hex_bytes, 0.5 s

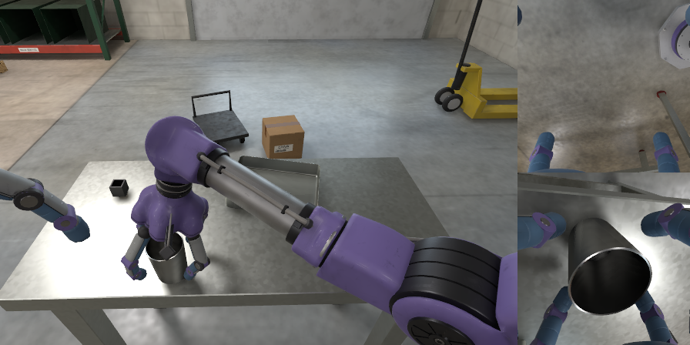R -188 520 370, -24 97 -5, -79 -16 60, 108, tips 0 -64 179, 63 0 179, 0 63 179, -63 0 179. L -288 246 149, 0 100 0, 86 0 52, 195, tips 0 110 179, 110 0 179, 0 -110 179, -110 0 179. Camera 576, 0 64 77, 100 0 0

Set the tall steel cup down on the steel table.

8C38B33E980080080057380078D80086B7FE800800869800793800800800800800800800800000800800800800800800800800800800800800
